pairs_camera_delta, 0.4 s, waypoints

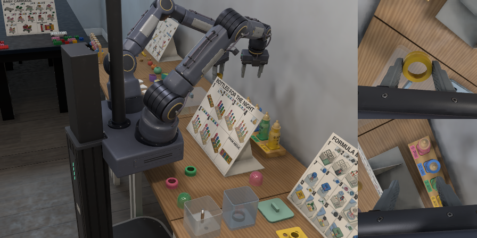R 320 -199 1735, -4 70 71, 100 0 5, 62. L 197 -219 1971, -3 88 47, -63 35 -69, 48. Base. Camera 954, 3 -88 -47

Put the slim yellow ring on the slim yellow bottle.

R: position x=+0 y=+0 z=+1 | L: position x=-1 y=+0 z=+0 grip=-8 | base forward=+0 left=+0 turn_left=-2.9
